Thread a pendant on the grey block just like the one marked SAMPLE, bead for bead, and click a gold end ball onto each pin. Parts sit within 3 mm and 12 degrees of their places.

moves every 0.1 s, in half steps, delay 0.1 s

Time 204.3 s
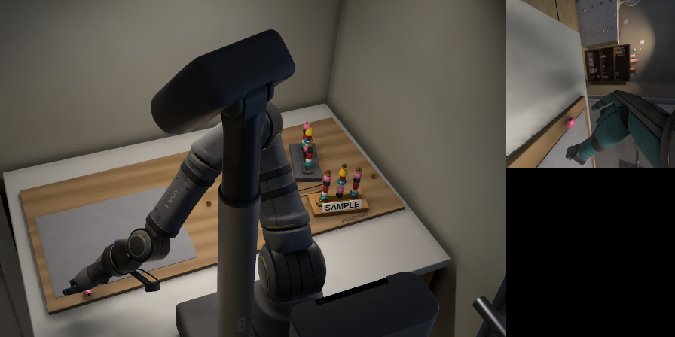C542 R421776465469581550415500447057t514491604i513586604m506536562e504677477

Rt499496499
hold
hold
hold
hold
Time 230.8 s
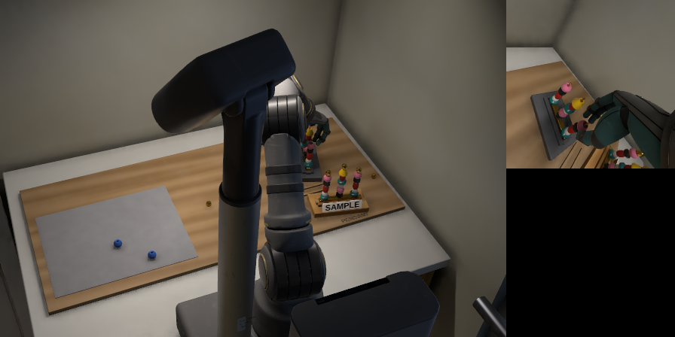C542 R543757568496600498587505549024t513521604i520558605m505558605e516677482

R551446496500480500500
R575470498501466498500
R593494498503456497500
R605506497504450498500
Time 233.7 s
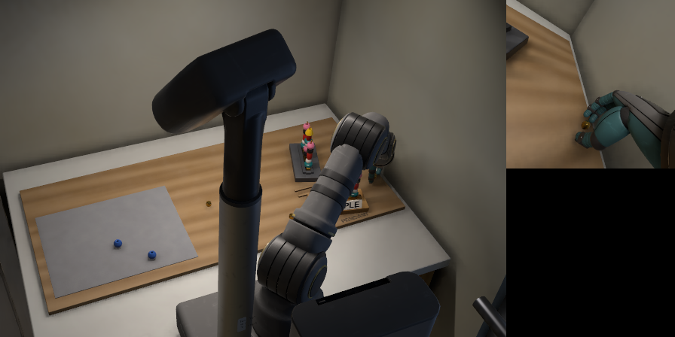C542 R587784566499600500543501590026t513520604i520559605m505559605e552690484

Rt500508500i500492500m500492500
Rt500502500i500499500m500499500
Rt500507498i499498499m500498499
Rt500509498i499498499m500498499
hold
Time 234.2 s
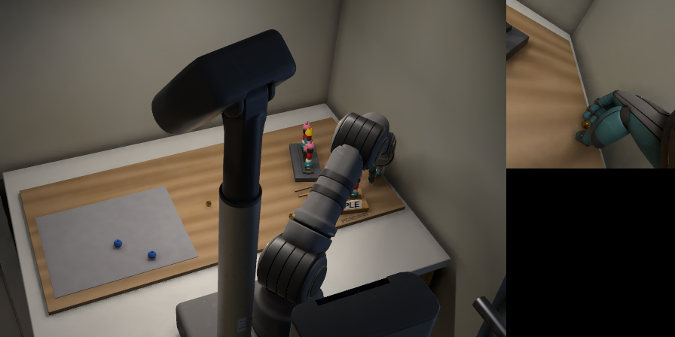C542 R587784566499600500543501590019t513523604i520555605m505555604e552690484

hold
hold
Ri500498500
Rm500499500
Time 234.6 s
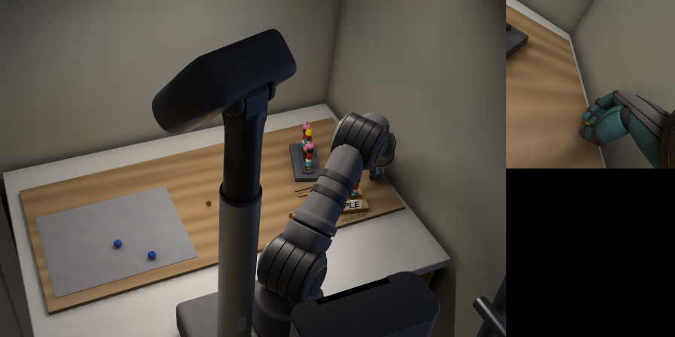C542 R587784566499600500543500590009t513530603i519552605m505552604e552690484

Rt500501500
hold
Rt500502500i500498500m500499500
Rt501504499i500497499m500497499
Rt501512496i499493498m500494498
Rt502520491i498489496m499490495
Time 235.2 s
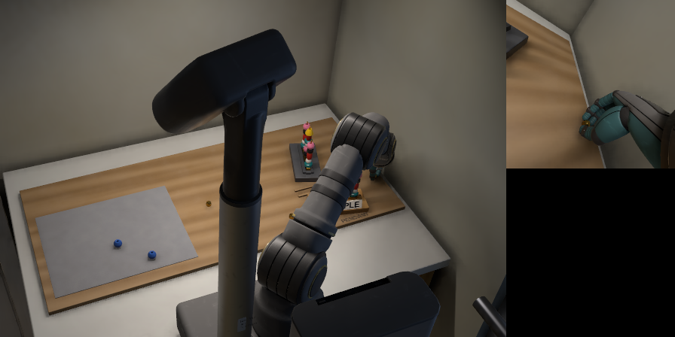C542 R587784566499600500543500590006t513532603i520551604m505551604e552690484

hold
R499498502t502519491i499489496m499490495
R499482502m500490496
R495458503i498488496
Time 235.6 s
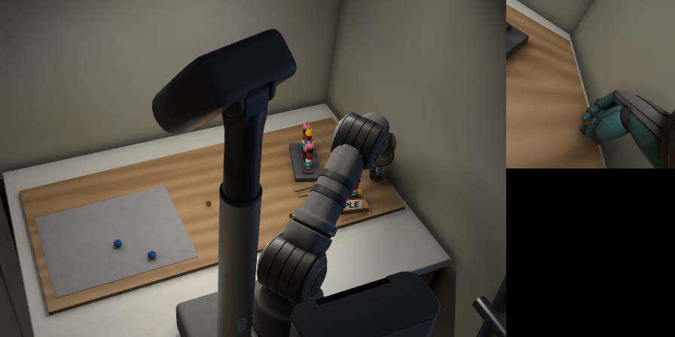C542 R587784566499600500543501590003t513534602i520550604m504549603e552690484

R489426504
R482402503
R468384507500512500500
R453378512500526500500t501516493i499489496m500492496e426444482
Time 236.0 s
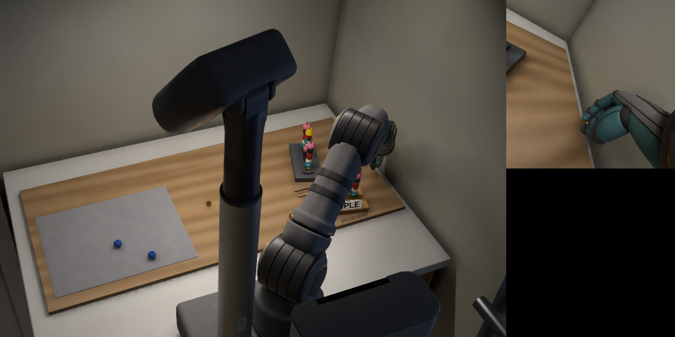C542 R585772566499600500544500590003t513534602i519550605m505549604e549683481

R437378522500538500500t501515493i499490496
R423384535498544499500t501515494m500492497
R407402545498546499500t501514494i498492497m500493497
R392426553498548499500t501513494
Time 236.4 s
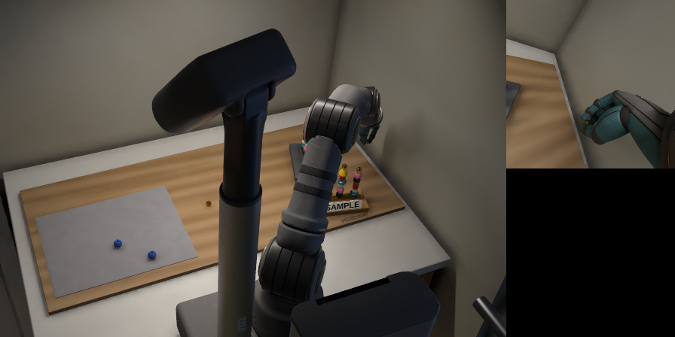C542 R574754570499600499561501579003t513533603i520549604m505549604e535677481

R379454560500548500500t501513495
R372476565501548498500t500512495i498493497m500494497
R374490566501544498500
R380496561501542498500
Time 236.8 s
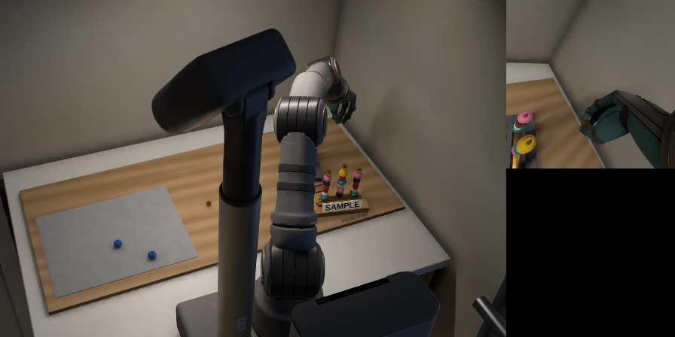C542 R556749580499600500579501561003t513533603i520549604m505549604e522682487

R404508545501532498500t501513495
R430520527500520500500
R460520513500510500500t501514494i498492497m499493497
R481514504
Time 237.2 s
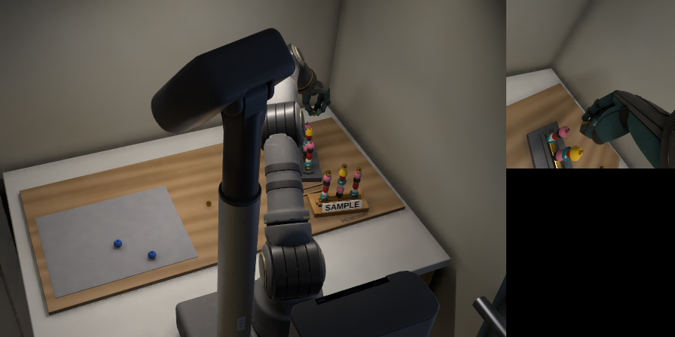C542 R543750586499600500587501550004t513533603i520549604m505549604e516690493

hold
Rt501515494
hold
Ri499491497
hold
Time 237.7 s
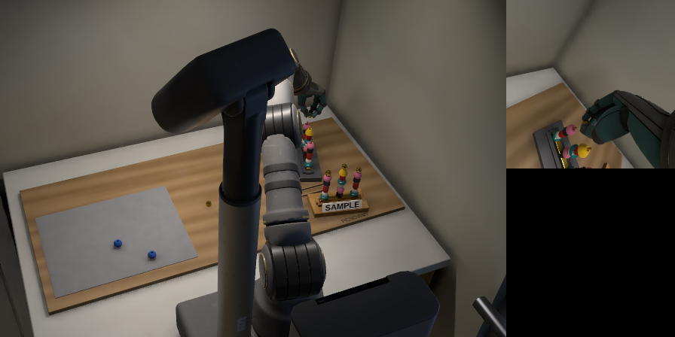C542 R542751586499600500587501549003t513533603i519550604m504549604e515691493

R497498503
R495498503497500500500t501513494i499492497
hold
R497500503t500512495
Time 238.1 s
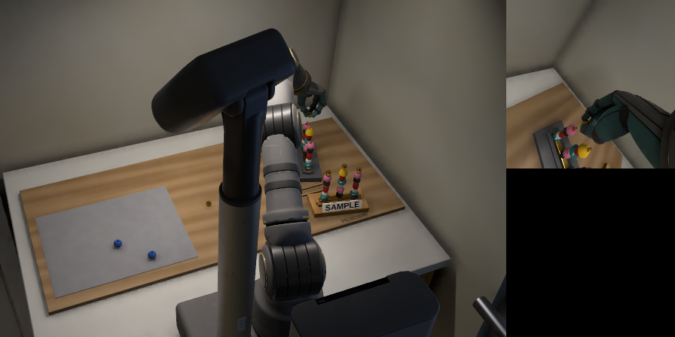C542 R541751586499600500587501549003t513534603i520549605m504549604e515692494

Rt500511495m501494497
hold
Ri498493498
hold
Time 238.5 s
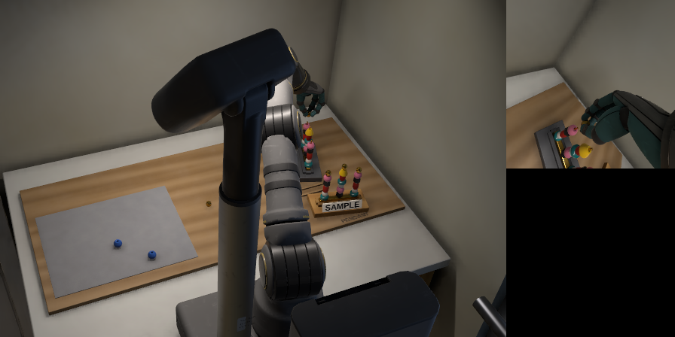C542 R541751586499600499587502549003t513533603i520549604m505549604e515692494

R500502500
R496510499
R491518498
R494522498
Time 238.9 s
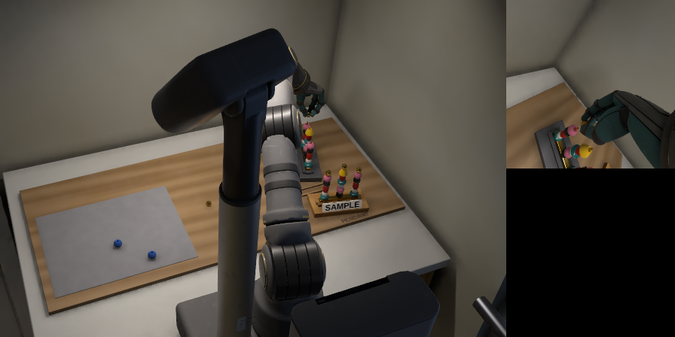C542 R541752586499600499587502549004t512533603i520549605m506549604e515692494

R500520497
R506516500
R508514499t501511496m499494498
R507512501
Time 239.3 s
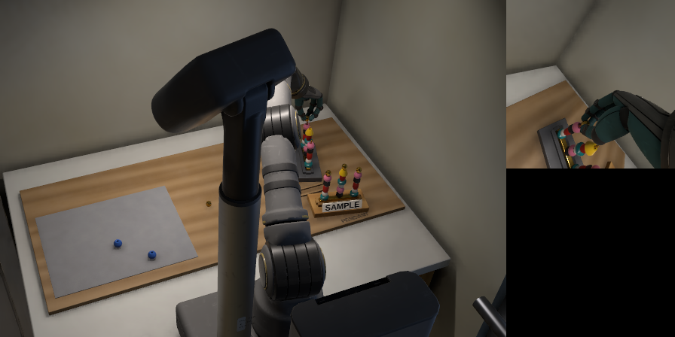C542 R541755586499600499587502549004t512533603i520549605m506549604e515693494

R506510500
R503510500i498494497
R500510500m500495497
R498512499t502510497i499495498
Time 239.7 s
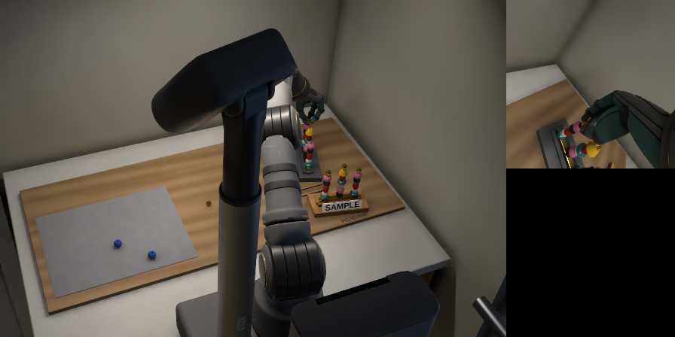C542 R542757586499600499587502549004t512533603i520549605m505549605e515693495

R497512500t502511496i499494498
R498512499t502514495i499493498m500494498
Rt501514494
R500506500
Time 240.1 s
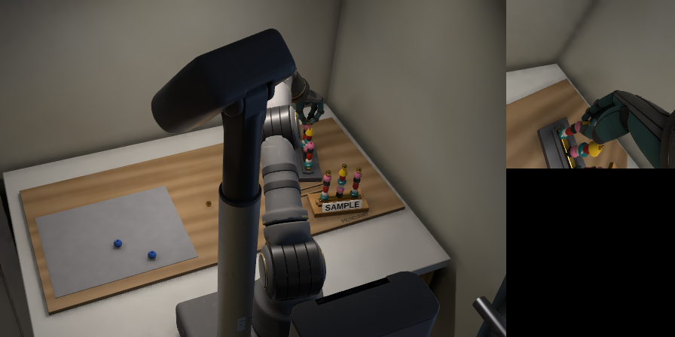C542 R541758586499600499587501549004t513533603i520549605m505549604e515694495

R500502500t501513495m500494497
R500500500
R502498501t501511496
R502498501
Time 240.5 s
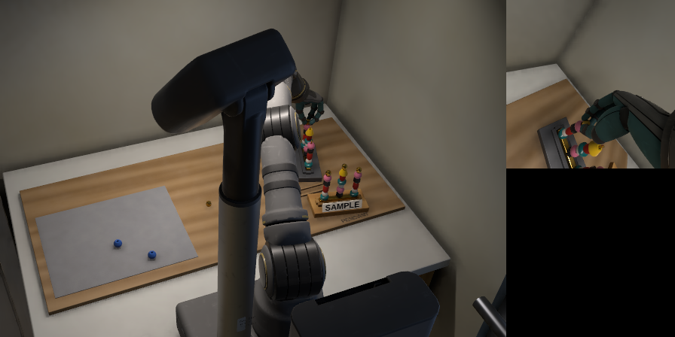C542 R541757586499600499587501549004t513533603i520549605m505549604e515693495

Rm500495498
hold
Ri499494497m500496498
Rt501511495
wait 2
R500498500t502515494i498492497m500493497
Rt502517493i498491497m500492497
Rt502518492
Rm500492496
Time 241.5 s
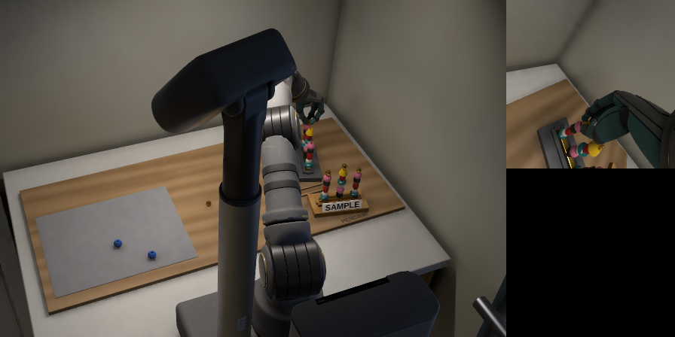C542 R541757586499600499587501549003t513533603i520549604m505549604e515693495

Rt502515493
R500498500t502514494m500493497
Rt501513495i498492497m500494497
Rt501512495
Rt501511495i498493497
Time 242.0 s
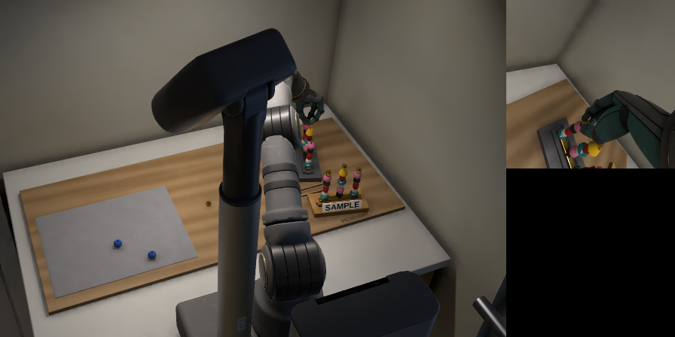C542 R541757586499600499587501549003t513533603i520549604m505549604e515693495

R500500500t501511496i498493498m500495498
R500502500
R500504500t501512495
R500506500
Rt501511496
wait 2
R500502500t501506498i500497499m500498499
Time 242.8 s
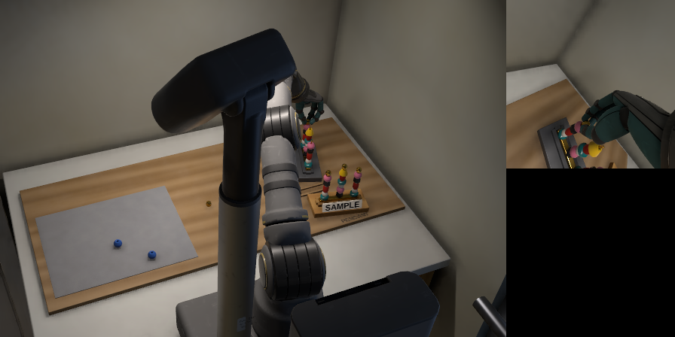C542 R541757586499600499587501549006t513531603i520550605m505550605e515694495

Rt500501500i500501500m500500501
R500500500t500499500m500501500
Rt500499500i500502500m500502500
Rt500498500i500502500m500503500
R500496500t500498500i500503500m500503500
R502476501t500489500i500509500m500510500
R501450498t500488500i500510500m500510500
